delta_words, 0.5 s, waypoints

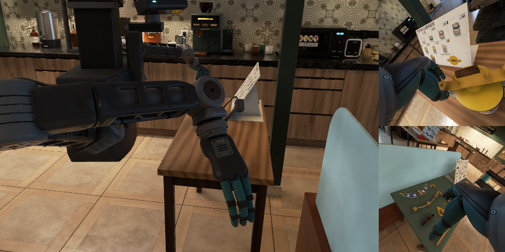R 96 385 546, 13 99 5, 27 1 -96, 96, tips 15 -12 123, 21 106 124, 4 106 125, -13 107 122. L 77 463 1738, 0 100 0, -79 0 -61, 34, tips 15 -22 124, 23 -71 125, 6 -71 125, -10 -40 66. Base. Camera 1438, 0 38 93, 100 0 0

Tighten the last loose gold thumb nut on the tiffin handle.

R right 0 L left 1 down 2 away 1 tipaway 0 close 11t500491500i500508500m500509500r500500500 B500500500
